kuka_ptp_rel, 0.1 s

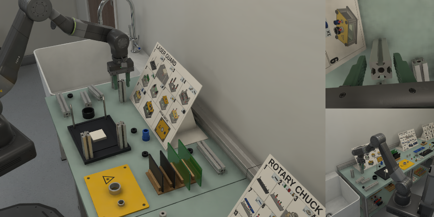R joints 11 46 70 0 65 102, 615 -174 967, 0 0 -100, -92 40 0, 46. Torso joints 477. Base. Camera -377 -1413 1923, 59 58 -57, 70 -72 -1

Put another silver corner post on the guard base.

PTP_REL {A1 -0.09, A2 -0.06, A3 0.12, A4 0.00, A5 -0.06, A6 0.09}
